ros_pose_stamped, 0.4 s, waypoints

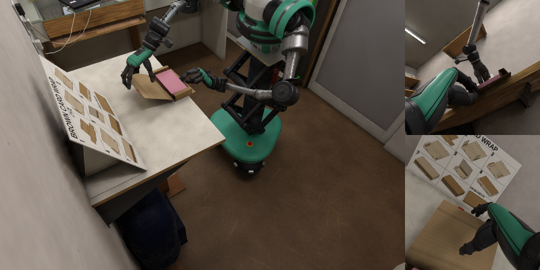R 717 86 1029, 15 14 -98, 99 5 16, 89, tips 15 -6 125, 24 99 125, 6 99 125, -9 40 66, -21 39 59. L 526 77 951, 100 -6 -7, -7 -1 -100, 0, tips 15 -41 124, 24 -53 126, 7 -53 125, -10 -43 56, -22 -41 51. Base. Camera 934 932 1694, -33 -55 -77, -86 52 -1
right_pose: {position: {x: 0.7169, y: 0.0863, z: 1.0287}, orientation: {x: 0.680, y: 0.726, z: 0.104, w: 0.007}}
right_gripper: {position: 0.0895}
right_thumb: {thumb_x: 0.0149, thumb_y: -0.0055, thumb_z: 0.1246}
right_index: {index_x: 0.0242, index_y: 0.0990, index_z: 0.1254}
right_middle: {middle_x: 0.0062, middle_y: 0.0989, middle_z: 0.1251}
right_ring: {ring_x: -0.0095, ring_y: 0.0402, ring_z: 0.0657}
right_little: {little_x: -0.0210, little_y: 0.0393, little_z: 0.0592}
left_pose: {position: {x: 0.5256, y: 0.0768, z: 0.9513}, orientation: {x: -0.505, y: 0.528, z: -0.501, w: 0.463}}
left_gripper: {position: 0.0000}
left_thumb: {thumb_x: 0.0149, thumb_y: -0.0415, thumb_z: 0.1243}
left_index: {index_x: 0.0242, index_y: -0.0526, index_z: 0.1258}
left_middle: {middle_x: 0.0073, middle_y: -0.0532, middle_z: 0.1246}
left_ring: {ring_x: -0.0098, ring_y: -0.0430, ring_z: 0.0561}
left_little: {little_x: -0.0218, little_y: -0.0414, little_z: 0.0508}
base: {forward: 0.0000, left: 0.0000, turn_left: 0.000}

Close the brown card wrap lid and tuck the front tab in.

right_pose: {position: {x: 0.6944, y: 0.0843, z: 1.0233}, orientation: {x: 0.681, y: 0.725, z: 0.102, w: 0.007}}
right_gripper: {position: 0.0892}
right_thumb: {thumb_x: 0.0150, thumb_y: -0.0051, thumb_z: 0.1246}
right_index: {index_x: 0.0242, index_y: 0.0990, index_z: 0.1255}
right_middle: {middle_x: 0.0062, middle_y: 0.0991, middle_z: 0.1251}
right_ring: {ring_x: -0.0095, ring_y: 0.0402, ring_z: 0.0658}
right_little: {little_x: -0.0216, little_y: 0.0393, little_z: 0.0585}
left_pose: {position: {x: 0.5250, y: 0.0762, z: 0.9511}, orientation: {x: -0.505, y: 0.523, z: -0.502, w: 0.468}}
left_thumb: {thumb_x: 0.0178, thumb_y: -0.0659, thumb_z: 0.1134}
left_index: {index_x: 0.0207, index_y: -0.0390, index_z: 0.1205}
left_middle: {middle_x: 0.0057, middle_y: -0.0438, middle_z: 0.1190}
left_ring: {ring_x: -0.0100, ring_y: -0.0428, ring_z: 0.0560}
left_little: {little_x: -0.0210, little_y: -0.0406, little_z: 0.0512}
base: {forward: -0.0001, left: 0.0000, turn_left: 0.000}
